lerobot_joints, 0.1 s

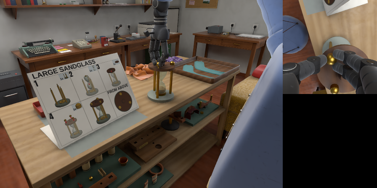R joints 147 30 -124 120 -66 41 -168, 609 -133 226, 0 0 -100, 95 -32 0, 11, tips 0 -18 176, 15 15 178, -15 16 177. Torso joints 438. Base. Camera 24 578 493, 63 -64 -44, -71 -70 -1
{"j1.pos": 147.0, "j2.pos": 30.5, "j3.pos": -123.5, "j4.pos": 119.9, "j5.pos": -65.7, "j6.pos": 40.8, "j7.pos": -167.7, "grip.pos": 7, "thumb_x.pos": 0.0, "thumb_y.pos": -17.5, "thumb_z.pos": 176.1, "index_x.pos": 15.2, "index_y.pos": 15.3, "index_z.pos": 177.7, "middle_x.pos": -15.2, "middle_y.pos": 16.3, "middle_z.pos": 177.4, "t1.pos": 438.2, "forward.pos": 0.0, "left.pos": 0.0, "turn_left.pos": 0.0}

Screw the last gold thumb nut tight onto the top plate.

{"j1.pos": 146.7, "j2.pos": 30.6, "j3.pos": -123.5, "j4.pos": 120.1, "j5.pos": -65.5, "j6.pos": 40.3, "j7.pos": -167.5, "grip.pos": 0, "thumb_x.pos": 0.0, "thumb_y.pos": -6.3, "thumb_z.pos": 171.9, "index_x.pos": 15.2, "index_y.pos": 6.5, "index_z.pos": 174.7, "middle_x.pos": -15.2, "middle_y.pos": 8.4, "middle_z.pos": 174.7, "t1.pos": 438.2, "forward.pos": 0.0, "left.pos": 0.1, "turn_left.pos": 0.0}
